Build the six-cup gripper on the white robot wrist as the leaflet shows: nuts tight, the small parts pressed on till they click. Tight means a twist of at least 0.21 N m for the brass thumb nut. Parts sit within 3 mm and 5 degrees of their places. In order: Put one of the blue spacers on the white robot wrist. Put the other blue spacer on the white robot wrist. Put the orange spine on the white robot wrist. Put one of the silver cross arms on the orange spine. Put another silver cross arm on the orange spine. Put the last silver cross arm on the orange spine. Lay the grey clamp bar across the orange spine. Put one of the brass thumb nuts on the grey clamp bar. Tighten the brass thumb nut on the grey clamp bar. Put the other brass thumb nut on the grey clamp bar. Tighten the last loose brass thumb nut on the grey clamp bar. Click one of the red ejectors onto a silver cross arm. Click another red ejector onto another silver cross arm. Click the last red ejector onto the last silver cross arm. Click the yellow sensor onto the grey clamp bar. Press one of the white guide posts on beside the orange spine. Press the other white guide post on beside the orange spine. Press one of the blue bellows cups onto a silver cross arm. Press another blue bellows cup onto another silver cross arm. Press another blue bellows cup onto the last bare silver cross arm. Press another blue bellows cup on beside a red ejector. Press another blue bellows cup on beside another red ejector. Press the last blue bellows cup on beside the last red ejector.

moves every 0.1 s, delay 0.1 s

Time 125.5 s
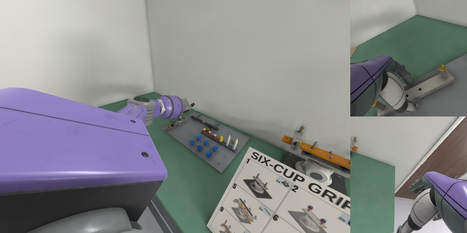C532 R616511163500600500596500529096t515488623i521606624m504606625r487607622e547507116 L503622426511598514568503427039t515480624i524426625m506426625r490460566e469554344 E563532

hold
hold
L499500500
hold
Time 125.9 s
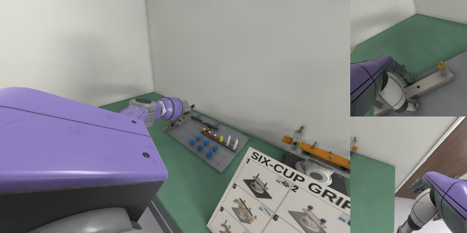C532 R616511163500600500596500529096t515488623i521606624m504606625r487607622e547507116 L503624426511598514568503427039t515480624i524426625m506426625r490460566e470555344 E563532

hold
hold
Lt500495500i500505500m500505500
L500501500
Lt500495500i500505500m500505500
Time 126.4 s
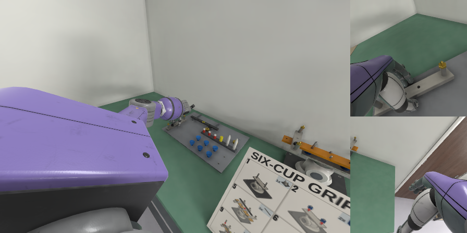C532 R616511163500600500596500529096t515488623i521606624m504606625r487607622e548507116 L503624426511598514568503427034t515478624i524429625m506429625r490460566e470555344 E563532

Lt500496500i500505500m500505500
Lt500496500i500505500m500505500
Lt500496500i500505500m500505500
Lt500498500i499501500m500501500
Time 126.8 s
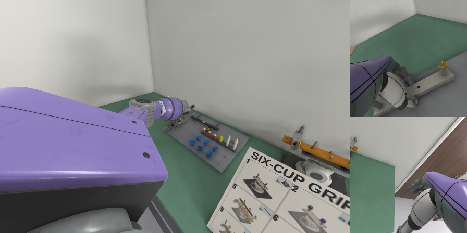C532 R616511163500600500596500529096t515488623i521606624m504606625r487607622e548507116 L503624426511598514568503427024t515473625i524435626m506434626r490460566e470555344 E563532

Lt500493498i499504499m500503499r500500499
Lt501484495i498508497m499507497r500500497
Lt502479493i498511497m499510496
L500497500i499511497r500500497
L500492500t502480494i499512497m500511496r500500497
L500486500
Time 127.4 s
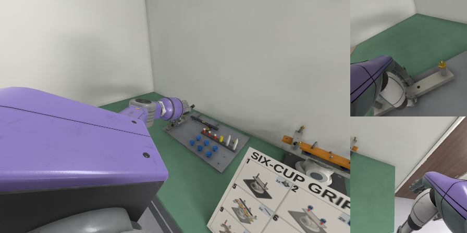C532 R616511163500600500596500529096t515488623i521606624m504606625r487607622e547507116 L503624426511598514568503427021t515471624i523435626m506435625r490460563e470555344 E563532

L499481500r500500497
L499480500
L499483500t502479493i498510496m499510496r500499497
L500489499
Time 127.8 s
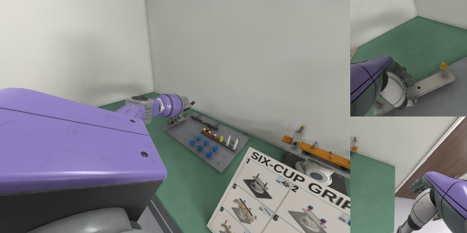C532 R616511163500600500596500529096t515488623i521606624m504606625r487607622e548507116 L503617426511598514568503427021t515471624i524436626m507436625r490460559e468552344 E563532

hold
L500498500r500499499
hold
hold
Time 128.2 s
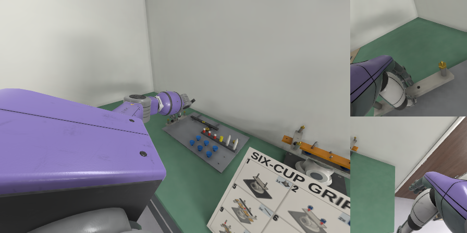C532 R616511163500600500596500529096t515488623i521606624m504606625r487607622e548507116 L503614426511598514568503427021t515471624i523436625m506436625r490458557e467551344 E563532

L496490496i499511497r500499499
L491480491
L484470486
L481465482
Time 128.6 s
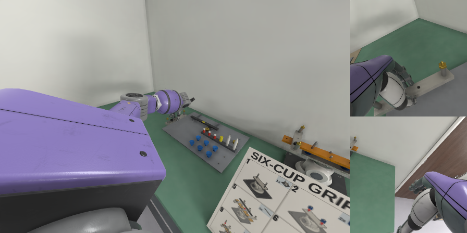C532 R616511163500600500596500529096t515488623i521606624m504606625r487607622e547507116 L501611424511598514568503427021t515471624i523436625m506436625r490457556e462548344 E563532

L478460480
L477457480
L476456480
L478458480
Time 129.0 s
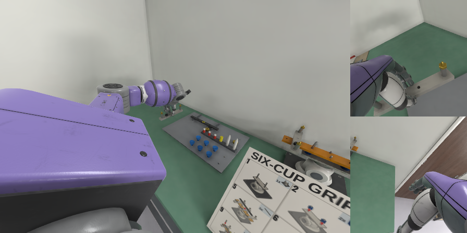C532 R616511163500600500596500529096t515488623i521606624m504606625r487607622e548507116 L493595416511598514568503427021t515471624i524436625m506436625r490457556e448539341 E563532

L480460480
L482463482
L485469485e484492491
L488474488
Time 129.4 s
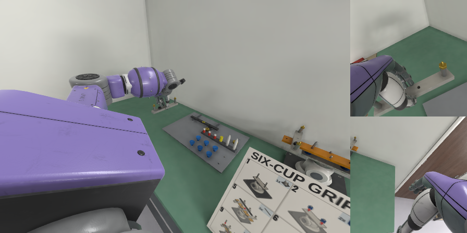C532 R616511163500600500596500529096t515488623i521606624m504606625r487607622e548507116 L484579408511598514568503427021t515471624i524436625m506436625r490457556e436531336 E563532

L491480491
L493486494
L496492497
L499497498
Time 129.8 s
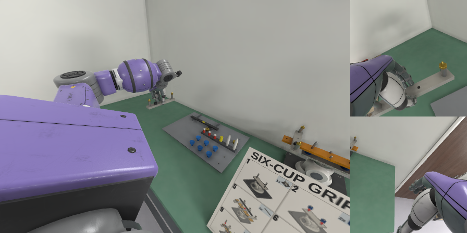C532 R616511163500600500596500529096t515488623i521606624m504606625r487607622e548507116 L480570404511598514568503427021t515471624i524436625m506436625r490457556e432529333 E563532

hold
hold
B500500499
B501497491
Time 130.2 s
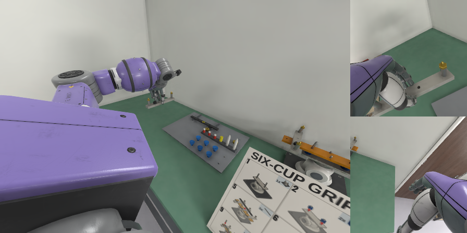C532 R616511163500600500596500529096t515488623i521606624m504606625r487607622e548507116 L480569404511598514568503427021t515471624i524436625m506436625r490457556e431529333 E563532

B504492476
B507486459
B509480445
B510476435
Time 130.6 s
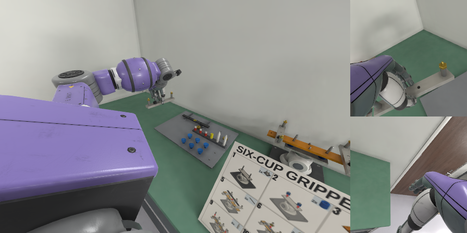C532 R616511163500600500596500529096t515488623i521606624m504606625r487607622e549507117 L480570404511598513568502427021t515471624i524436625m506436625r490457556e428529332 E563532

B510475430
B510476430
B509477432
B508480442
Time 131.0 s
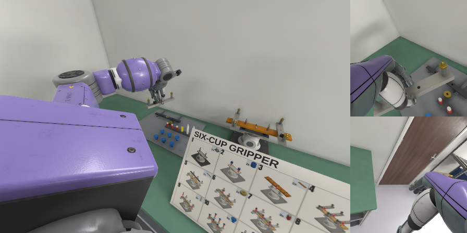C532 R616511163500600500596500529096t515488623i521606624m504606625r487607622e549507118 L480569404511598514568503427021t515471624i524436625m506436625r490457556e428529332 E563532

B507485456
B505490471
B502496486
B503497488
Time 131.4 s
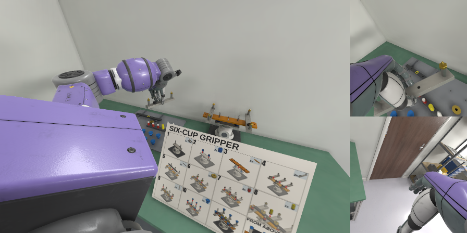C532 R616511163500600500596500529096t515488623i521606624m504606625r487607622e547507116 L480569404510599514568503427021t515471624i524436625m506436625r490457556e430529333 E563532

B507494476
B511489459
B515485444
B518482434
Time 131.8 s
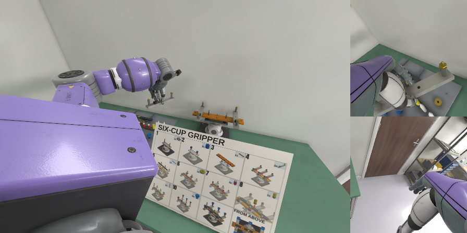C532 R616511163500600500596500529096t515488623i521606624m504606625r487607622e549507117 L480570404511598513568502427021t515471624i524436625m506436625r490457556e428529332 E563532

B520481429
B519480429
B517482436
B515485445
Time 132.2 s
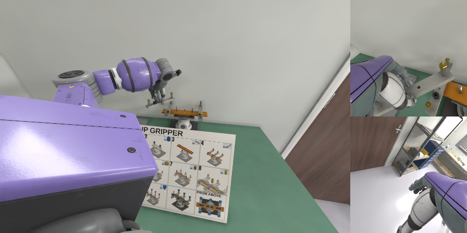C532 R616511163500600500596500529096t515488623i521606624m504606625r487607622e548507117 L480570404511599513568503427021t515471624i524436625m506436625r490457556e427529332 E563532

B512489458
Lt501480493 B507494476
hold
hold
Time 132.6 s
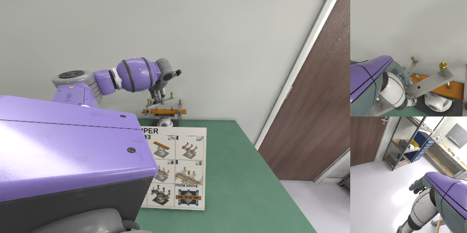C532 R616511163500600500596500529096t515488623i521606624m504606625r487607622e547507116 L480569404510599514568503427021t515471624i524436625m506436625r490457556e431529333 E563532

hold
L500499500
hold
hold
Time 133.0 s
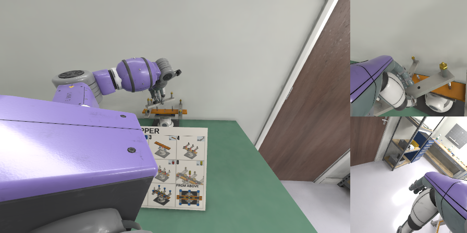C532 R616511163500600500596500529096t515488623i521606624m504606625r487607622e548507116 L480569404511598514568503427021t514471624i524436625m506436625r490457556e432529333 E563532

hold
hold
hold
L501501502500496500500
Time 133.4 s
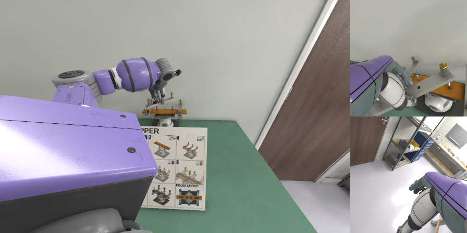C532 R616511163500600500596500529096t515488623i521606624m504606625r487607622e548507116 L480569404511598514568503427021t514471624i524436625m506436625r490457556e432529333 E563532

L501502505500492500500
L502504509500489500500
L502505512500486500500
L503506513500484500500
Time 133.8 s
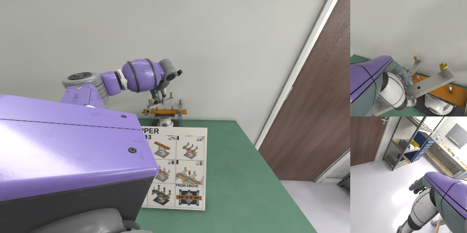C532 R616511163500600500596500529096t515488623i521606624m504606625r487607622e548507116 L480571407509599515576502435021t514471624i524436625m506436625r490457556e435531335 E563532

L503506514500483501500
L503507513500483501500
L504508513501483500500
L504508513501483500500
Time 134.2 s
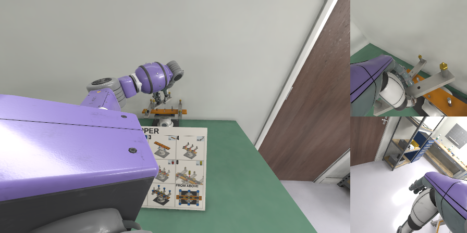C532 R616511163500600500596500529096t515488623i521606624m504606625r487607622e547507116 L481574412505599516590502456021t514471624i524436625m506436625r490457556e446536341 E563532

L503508513501483500500
L503509513501483500500
L503510513501484500500
L502510512501485500500
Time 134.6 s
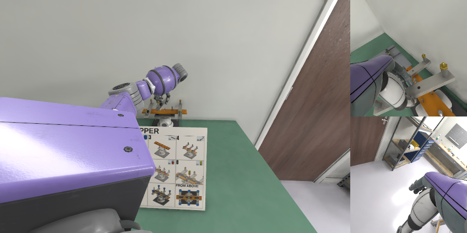C532 R616511163500600500596500529096t515488623i521606624m504606625r487607622e548507116 L482578418502598517598502479021t514471624i524436625m506436625r490457556e459541344 E563532

L502510510502487500500
L502511508502490500500
L501513506501492501500
L500512504501496501500
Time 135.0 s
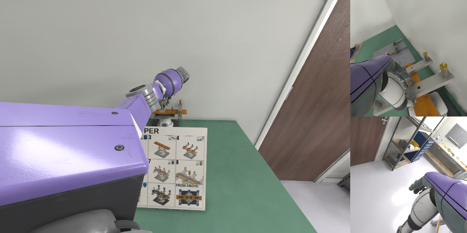C532 R616511163500600500596500529096t515488623i521606624m504606625r487607622e548507116 L483583422499598519600502496021t514471624i524436625m506436625r490457556e473543346 E563532

L500510502501499500500
L499506500t503480494
L500503499
hold
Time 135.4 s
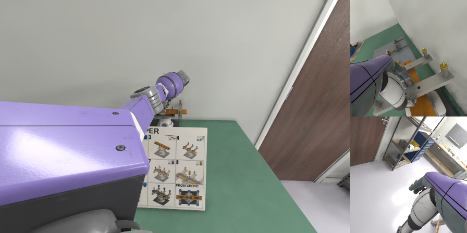C532 R616511163500600500596500529096t515488623i521606624m504606625r487607622e548507116 L483586423498598519600502499021t514471624i524436625m506436625r490457556e476544346 E563532

hold
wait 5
L499499500
hold
hold
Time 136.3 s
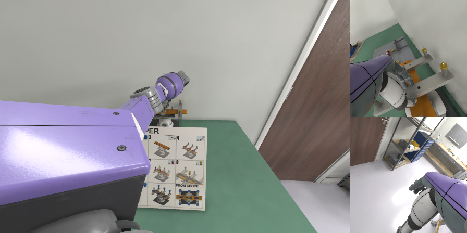C532 R616511163500600500596500529096t515488623i521606624m504606625r487607622e548507116 L483587423498598519600502499021t515472624i524436625m506436625r490457556e476544346 E563532

hold
L501502500
L501505501
L501507501
L500506500
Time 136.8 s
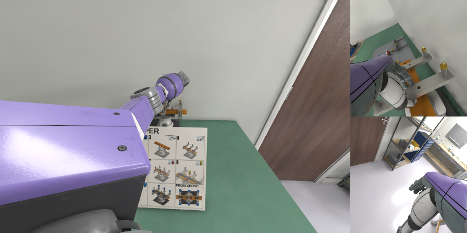C532 R616511163500600500596500529096t515488623i521606624m504606625r487607622e548507116 L483588423498598519600502499021t515472624i524436625m506436625r490457556e476545346 E563532

L500505499
L500503500
L500502500
L500501500
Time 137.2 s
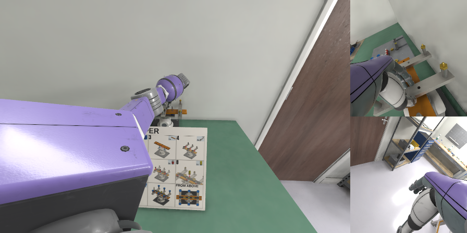C532 R616511163500600500596500529096t515488623i521606624m504606625r487607622e548507116 L483590423498598519600502499021t515472624i524436625m506436625r490457556e476546345 E563532

hold
hold
hold
L500502500
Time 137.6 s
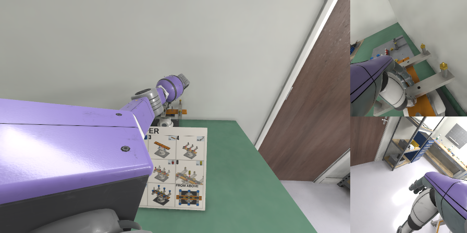C532 R616511163500600500596500529096t515488623i521606624m504606625r487607622e548507116 L483591423498598519600502499021t515472624i524436625m506436625r490457556e476546345 E563532

L500504500
L501505500
L501504500
L500503500
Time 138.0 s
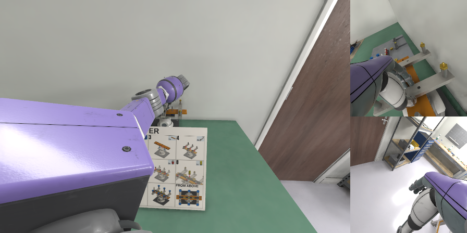C532 R616511163500600500596500529096t515488623i521606624m504606625r487607622e548507116 L483592423498598519600502499021t514472624i524436625m506436625r490457556e477547345 E563532

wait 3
Lt501489497i499505498m500505498
Lt500499500i500500501m500501500
Lt500501500i500499500m500499500
Lt500501500i500499500m500498500
Lt500502500i500498500m500498500
Lt500502500i500497500m500497500
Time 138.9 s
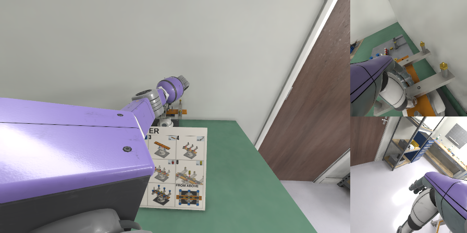C532 R616511163500600500596500529096t515488623i521606624m504606625r487607622e548507116 L483593423498598519600502499025t514474624i524434626m506434625r490457556e477547345 E563532

Lt501504500i500495500m500494501r500501504
Lt501504500m500494501r500501505
Lt501504500m500494501r500501505
Lt500501500m500495501r500501505
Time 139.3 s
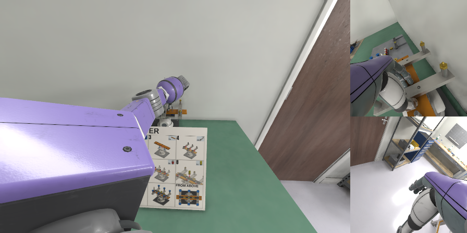C532 R616511163500600500596500529096t515488623i521606624m504606625r487607622e548507116 L483593423498598519600502499033t515478624i524429626m506431625r490458560e477547345 E563532

L499494500500501500500t500499500r500501505
L497482500500502500500m500496501r500501504
L490473500499506501500m501500500
L481471500498512502500m500502500
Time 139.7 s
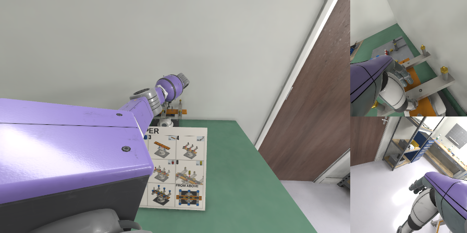C532 R616511163500600500596500529096t515488623i521606624m504606625r487607622e548507116 L482588423498598519600503496035t515478624i524429626m506426626r490459566e475546345 E563532

L474476499498516503500m500503500
L470483498498519503500
L470489498498520503500
L470492498497519503500
